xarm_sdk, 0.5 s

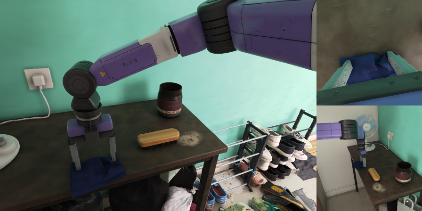R 820 -201 14, 0 0 -100, -71 -71 0, 90. Camera 496 119 443, 33 -81 -48, -92 -40 4
arm.set_servo_cartesian([820.4, -201.3, 14.3, 180.0, 0.3, -45.0])
arm.set_gripper_position(696)

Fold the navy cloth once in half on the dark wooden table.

arm.set_servo_cartesian([789.5, -170.0, 13.1, 179.5, 0.3, -45.0])
arm.set_gripper_position(735)
